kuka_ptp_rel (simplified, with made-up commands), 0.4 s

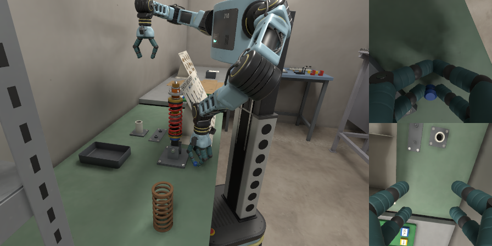R joints 116 70 -106 122 -78 93 -109, 396 -264 399, 0 0 -100, 94 -33 0, 50, tips 19 -33 131, 19 33 131, -19 33 131, -19 -33 131. L joints 54 44 -118 112 -141 59 -153, 255 162 22, 0 0 -100, -46 89 0, 0, tips 19 7 127, 19 -3 126, -19 -13 130, -19 13 130. Torso joints 807. Base. Camera 550 828 511, -29 -87 -40, -95 31 3

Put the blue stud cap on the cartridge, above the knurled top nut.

R: GRIP(50.0)
L: PTP_REL {A1 -0.61, A2 -0.64, A3 -0.07, A4 -1.33, A5 -0.26, A6 -0.70, A7 -0.01}
